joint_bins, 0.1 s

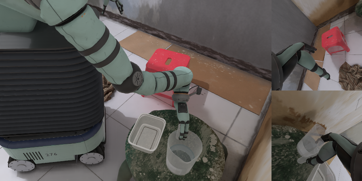R joints 57 13 -34 50 125 129 -89, 539 -247 311, -4 -20 -98, -17 -96 21, 58, tips 13 4 105, 18 75 105, 4 75 105. L joints -38 51 19 133 41 -34 35, 311 419 493, -1 0 -100, -100 0 1, 81, tips 13 10 103, 18 -89 104, 3 -89 105. Torso joints 5. Camera 303 -686 984, 9 71 -70, 99 -12 1

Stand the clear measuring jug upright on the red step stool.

128 128 128 128 128 128 128 180 128 129 128 128 128 128 128 127 128 128 128 128 128 128 128 128 255 128 128 128 128 128 128 128 128 128 128
